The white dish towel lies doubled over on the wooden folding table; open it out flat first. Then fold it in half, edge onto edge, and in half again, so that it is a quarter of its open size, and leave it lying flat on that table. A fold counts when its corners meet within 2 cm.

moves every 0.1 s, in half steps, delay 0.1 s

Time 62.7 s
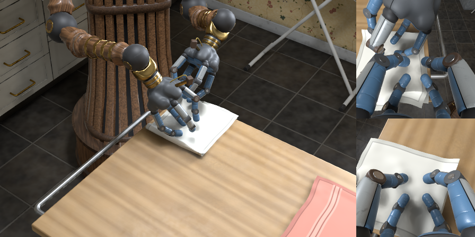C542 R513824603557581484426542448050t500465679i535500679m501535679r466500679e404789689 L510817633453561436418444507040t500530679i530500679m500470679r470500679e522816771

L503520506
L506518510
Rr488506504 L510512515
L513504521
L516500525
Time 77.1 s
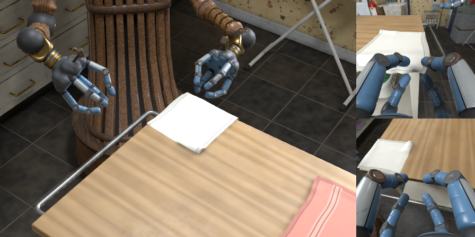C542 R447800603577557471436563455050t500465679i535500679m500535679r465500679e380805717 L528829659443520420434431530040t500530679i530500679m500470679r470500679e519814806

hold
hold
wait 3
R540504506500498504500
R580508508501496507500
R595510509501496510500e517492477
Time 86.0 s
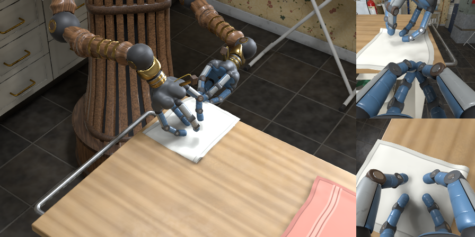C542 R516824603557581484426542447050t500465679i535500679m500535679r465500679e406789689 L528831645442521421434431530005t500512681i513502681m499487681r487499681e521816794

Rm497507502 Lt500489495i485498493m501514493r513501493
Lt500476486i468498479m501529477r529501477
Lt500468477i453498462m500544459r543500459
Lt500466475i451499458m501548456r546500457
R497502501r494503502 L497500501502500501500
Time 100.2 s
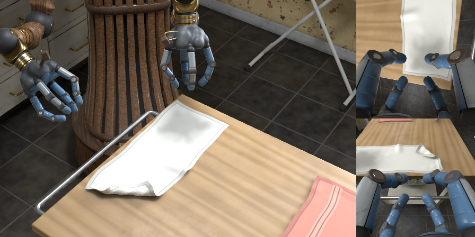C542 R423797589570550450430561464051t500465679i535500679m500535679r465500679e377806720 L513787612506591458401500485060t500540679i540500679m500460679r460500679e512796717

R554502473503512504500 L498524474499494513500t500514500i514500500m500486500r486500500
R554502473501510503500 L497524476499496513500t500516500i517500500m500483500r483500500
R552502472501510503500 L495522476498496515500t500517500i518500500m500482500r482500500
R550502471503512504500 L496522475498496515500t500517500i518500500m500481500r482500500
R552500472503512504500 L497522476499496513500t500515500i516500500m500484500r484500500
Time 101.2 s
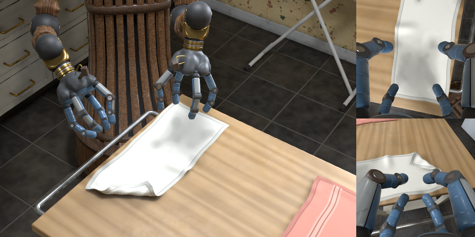C542 R450800572556557440421558481051t500465679i535500679m500535679r465500679e385801707 L509801597486590459406475477128t500574679i574500679m500426679r426500679e511794714

R556508474501516503500 L497526485498500512500
R556510474503520504500 L499526490498504508500
R557514475503526504500 L499528497497508505500
R558518473503532504500 L497530501496512503500
R561522472503534502500 L498530503497514501500
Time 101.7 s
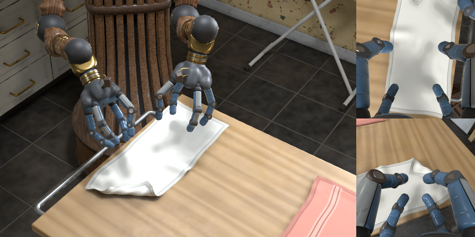C542 R464803563544561434418557497051t500465679i535500679m500535679r465500679e394797700 L508809593477588459408466478129t500574679i574500679m500426679r426500679e512794714

R561522472503534502500 L498528503497512501500
R558522473503534504500e555468462 L497532505496512503500
R555518475503530504500 L499530506496512503500
R533508486501520503500 L499516506
R513500498
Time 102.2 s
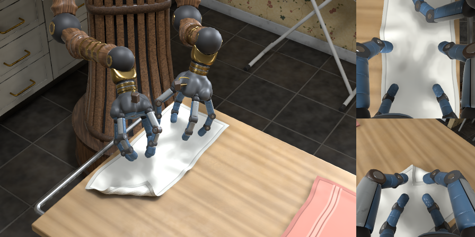C542 R479810555521565427420554525051t500465679i535500679m500535679r465500679e408790691 L507818593471587460407465491129t500574679i574500679m500426679r426500679e514797718

hold
hold
hold
R499500502
L500498500
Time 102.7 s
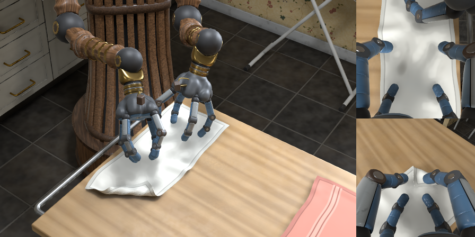C542 R481810554518565426420554527051t500465679i535500679m500535679r465500679e410790690 L507818594471587460407464491129t500574679i574500679m500426679r426500679e514797718

hold
R499498502
L499498502
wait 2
L499502502
L499510502
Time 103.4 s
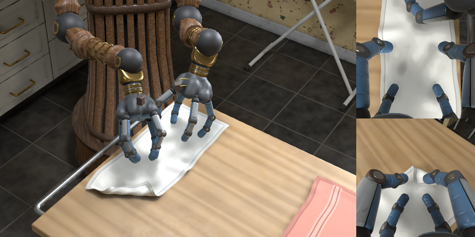C542 R481810554518565426420554527051t500465679i535500679m500535679r465500679e410790690 L507818593471587460407464491129t500574679i574500679m500426679r426500679e514797718

L500514504500502500500
L500514504
L499516502
L499518502m499498500
L501514507
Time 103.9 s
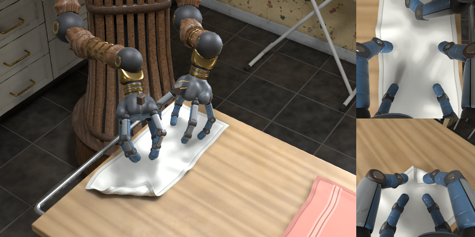C542 R481810554518564426420554527051t500465679i535500679m500535679r465500679e410789690 L507821594471587460407465492127t500574679i574500679m502428678r427502679e514797718

L504510514m497496501r497498501
L509508521497500501500r495497501
L514506528m494494501r493496500
L515508531m493493501r492495500
L514508528r491495500
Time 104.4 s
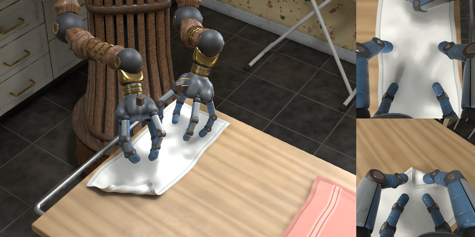C542 R480810554518565426420554527051t500465679i535500679m500535679r465500679e410790690 L509821598471587459407465492126t500574679i574500679m503429679r430503679e514799721

L512508523m493492500r491495500
Lr490494500
Lm494491500
L502510505m494491500r490494500
hold
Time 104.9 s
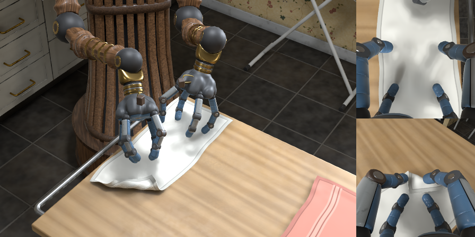C542 R481810554518565426420554527051t500465679i535500679m500535679r465500679e410789690 L510821601471587459407465492128t500574679i574500679m501427679r427501678e515801724

R503504504t500506500i494500500m500494500r506500500 Lm494491500
R509512509500502500500t500512500i489500500m500489500r511500500 Lm494491500r490495501
R514520512500506500500t500506500i495500500m500494500r506500500 Lm494491500r490495501
R516522513498506499500t500509496i487500494m500487494r513500494 Lm494490500r489495501
R516520513498506499500t500503500i497500500m500497500r503500500e524508514
R516520513500506500500t500505498i493500497m500493497r507500497e529508514 Lm495490500
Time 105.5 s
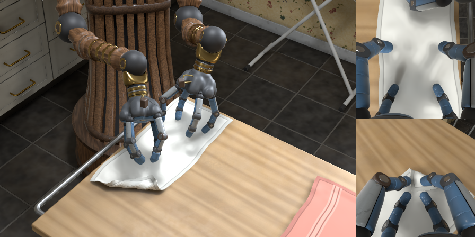C542 R483815556516564425421554529031t500475678i525500678m500525678r474500678e412791692 L510820601471587460407465492129t500574679i574500679m499426679r427500679e515801724

R516520513500506500500t500514492i480500489m500480489r520500489e524504511
R512520511t500499501i501500502m500501502r499500502e520502509 Lr488494500
R512520507499504502500t500501500i498500500m500498500r502500500e519500506 Lm496490501
R505518498t500509495i487500492m500487492r513500492e520498502
R502512492t500496502i506500503m500506503r494500503e517494498
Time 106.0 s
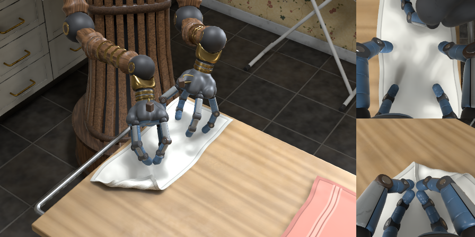C542 R487821558513564424423554533016t500481676i517500676m500517676r483500676e418793696 L510820601471587460407465492129t500574679i574500679m499425679r426500679e515801724

R499512486e515492494 Lm497490500
R498508478e516488488 Lr488495500
R494504469498500499500t500497502e515482481
R494498462498498499500e512476475 Lr488496499
R493496459498498499500e508472470
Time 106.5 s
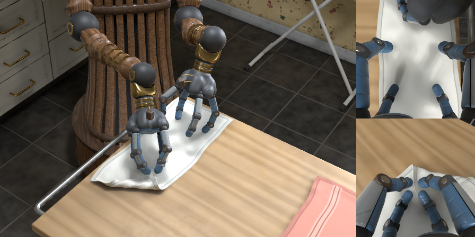C542 R486824553512564424423554533025t500477678i522500678m500522678r478500678e422791694 L510820601471587460407465492129t500574679i574500679m499426679r426499679e515801724

R493498459 Lr487496499
R492498461497498501500
R494498462 Lm498490500
R492496461498498499500
R493496459
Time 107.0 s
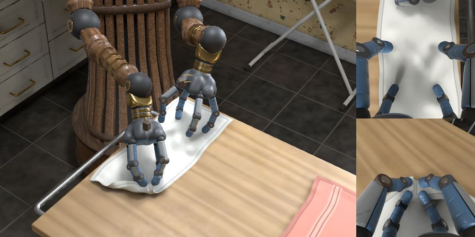C542 R484824541513563423422555531026t500477679i522500679m500523679r477500678e424783686 L510820601471587460407465492129t500574679i574500679m499426679r425499679e515801724

R492498461498498499500 Lr489496500
R494498462 Lm498489499
R492498461498498499500
R493494464497496498500 Lr489497500
R492492468494494499500
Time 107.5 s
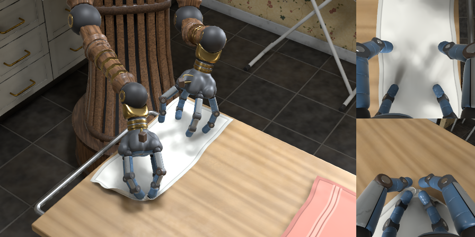C542 R482824529515562423422556529026t500477679i522500679m500523679r477500678e427773678 L510820601471587460407465492130t500574679i574500679m500425679r425499679e515801724

R493486476496494500500
R493474487496496500500
R496464500 Lm498491500
R498456512498502499500
R494458527500504500500e485520510
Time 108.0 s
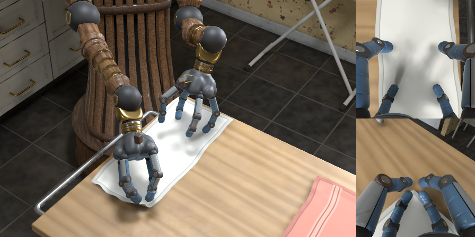C542 R481819523519559421422557524026t500477679i522500679m500523679r477500679e426769674 L510820601471587460407465492130t500574679i574500679m500424678r425500679e515801724

R490472543504504500500
R484486558506504501500
R481494567506504501500 Lm498492501r489497501
R479498571506504501500
R479500571508504502500
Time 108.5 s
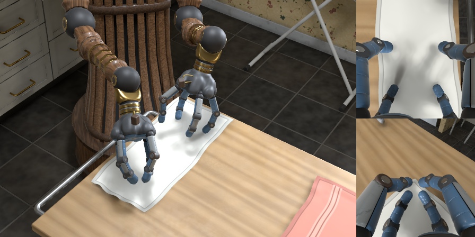C542 R477812536516561423422556529026t500477679i522500679m500523679r477500679e420781683 L511820601471587460407465492130t500574679i574500679m500425678r425500679e515800724

R479500571508504502500
R479500571508504502500e484536537 Lm498492500
R485502556506504501500e486524524 Lr489497500
R493500526503502502500
R499500506
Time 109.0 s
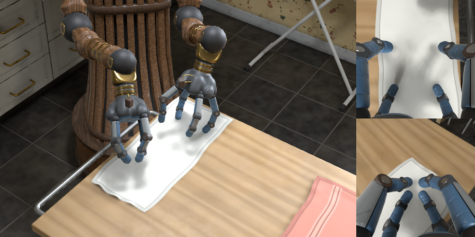C542 R472812554513566426423554534026t500477679i522500679m500523679r477500679e416793695 L511820601471587460407465492130t500574679i574500679m500425679r425500679e515800723

hold
hold
R503498495503490502500t500494500i506500500m500506500r494500500 L500500504t500495500i495500500m500503500r502499500
R504496489508480502500t500490500i510500500m500510500r490500500 L502486505t500489500i489500500m500510500r510500500
R502494488508478502500t500492500 L503478504497500496500t500488500i488500500
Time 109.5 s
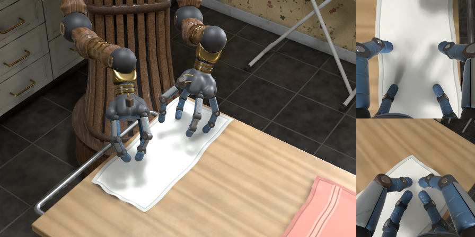C542 R472812554514567428421552533028t500476679i523500678m500524679r476500679e415792695 L511820601471587460407465492130t500573679i574500679m500424679r424499679e515800723

R502496492508476502500 L503476504499498490500t500488500i488500500m500512500r511501500
R503500495509474505500 L503484506502496480500t500488500i488500500m500512500r512500500
R503502495509474505500 L505492507504496472500t500494500i495500500m500512500r512500500
R504504493509474505500 L508498507503494470500t500495500i494500500m500505500r506500500
R504506493509474505500 L509500505504494468500i496500500m500505500r506500500
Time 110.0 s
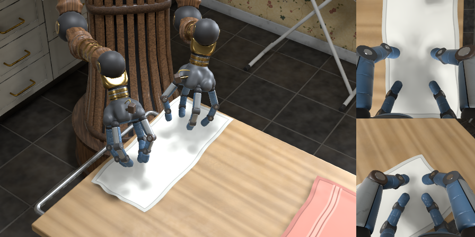C542 R474813552527574438413546518045t500468679i532500679m500532679r467500679e413787687 L512816602484590461403478489093t500555679i556500679m500442679r442500679e514800722

R503504495507474504500 L508500507504494468500t500492498i490500498m500508498r509500498
R502504497507472504500 L508498507504492468500t500499500i498500500m500502500r503500500
R505504496509472505500 L510500508504492468500t500501500m500501500
R506504494509474505500 L508500507504494468500
R506504494508474507500 L508500507504494468500r499500500
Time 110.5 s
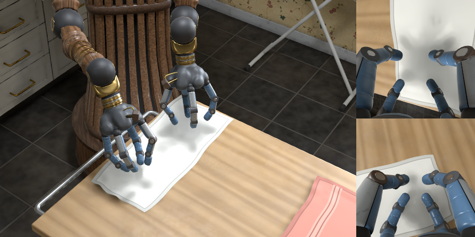C542 R475815550537580452409541498045t500468679i532500679m500532679r467500679e411779679 L516816603514592464402508483084t500551679i551500679m500448679r449500679e511799722

R505506496508474507500 L508500507503494470500
R505506496507476504500 L508504507502494471500
R504508497507480504500 L506506506503496474500
R502514501 L504514505502498485500
R503520504502496501500 L503520504
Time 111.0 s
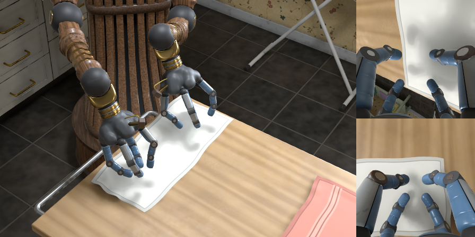C542 R477818548542585468410537479045t500468679i532500679m500532679r467500679e413766670 L519818604541586468409535479085t500552679i552500679m500448679r448500679e509799721

R502514505 L500514504
L501504503
hold
R499498502
hold
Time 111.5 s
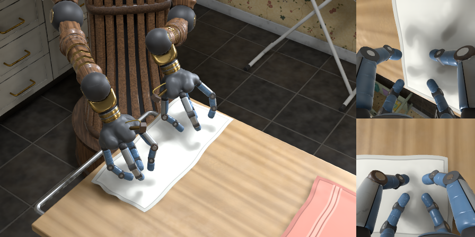C542 R477821548543585469410537478045t500468679i532500679m500532679r467500679e414766670 L519820605542585468410537479085t500552679i552500679m500448679r448500679e509799723

R501500503
R500508504 L501504503
R500518504 L501510503
R501518503 L501510503
R501512503 L499508502
